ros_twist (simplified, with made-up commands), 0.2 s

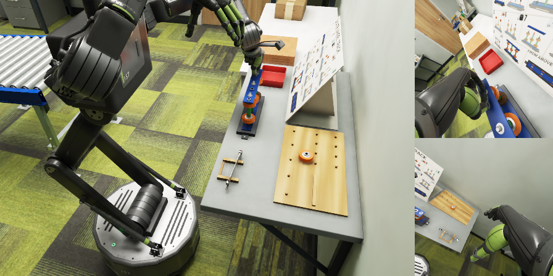R 406 -135 1281, 0 0 -100, 100 0 0, 96, tips 15 -12 123, 21 106 124, 4 106 125, -13 107 122, -28 104 102. L 456 285 944, 0 -1 -100, -7 -100 1, 2, tips 17 -34 106, 18 -58 108, 6 -44 65, -10 -42 58, -22 -41 53. Base. Camera 595 -816 1599, -22 71 -67, 96 27 -3

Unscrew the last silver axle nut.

right_twist: {linear: {x: -0.001, y: -0.003, z: 0.000}, angular: {x: 0.00, y: 0.00, z: 0.00}}
right_gripper: {position: 0.096}
right_thumb: {thumb_x: 0.000, thumb_y: 0.000, thumb_z: 0.000}
right_index: {index_x: 0.000, index_y: 0.000, index_z: 0.000}
right_middle: {middle_x: 0.000, middle_y: 0.000, middle_z: 0.000}
right_ring: {ring_x: 0.000, ring_y: 0.000, ring_z: 0.000}
right_little: {little_x: 0.000, little_y: 0.000, little_z: 0.000}
left_twist: {linear: {x: -0.002, y: -0.008, z: 0.004}, angular: {x: 0.02, y: -0.02, z: 1.39}}
left_gripper: {position: 0.000}
left_thumb: {thumb_x: -0.003, thumb_y: 0.005, thumb_z: 0.005}
left_index: {index_x: -0.003, index_y: -0.010, index_z: 0.006}
left_middle: {middle_x: 0.000, middle_y: 0.000, middle_z: 0.000}
left_ring: {ring_x: 0.000, ring_y: 0.000, ring_z: 0.000}
left_little: {little_x: 0.000, little_y: 0.000, little_z: 0.000}
cmd_vel: {linear: {x: 0.000, y: 0.000}, angular: {z: 0.00}}
